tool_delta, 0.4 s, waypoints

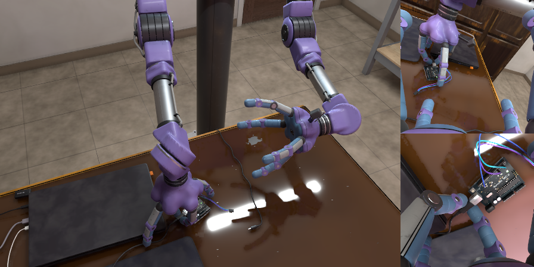R -50 883 510, 3 100 -1, 66 -3 -75, 5, tips 0 -13 178, 116 0 177, 0 12 178, -116 0 177. L 153 710 645, -97 8 -23, -16 -92 35, 195, tips 0 110 179, 110 0 179, 0 -109 179, -110 0 179. Camera 904, 0 73 69, 100 -1 0

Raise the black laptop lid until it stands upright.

R496501501499500503495t500526482i501500500m499463470 L501524429499500500500t500500500i500500500m500499500r500500500
